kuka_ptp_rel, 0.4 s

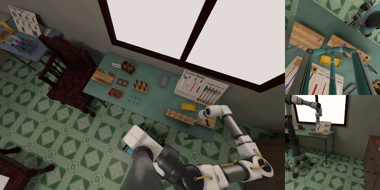R joints 72 50 -98 92 -104 69 119, 484 -220 910, 0 0 -100, -29 96 0, 1, tips 0 -5 199, 7 4 199, -7 4 199. Torso joints 539. Base. Head 39 69. Camera 18 26 2037, 28 23 -93, 63 -78 -1

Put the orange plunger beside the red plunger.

PTP_REL {A1 0.44, A2 0.39, A3 0.27, A4 0.69, A5 0.41, A6 0.56, A7 0.02}
GRIP(0.0)
SET_index({index_x -2.1, index_y -1.4, index_z -1.0})
SET_middle({middle_x 1.7, middle_y -1.5, middle_z -1.2})
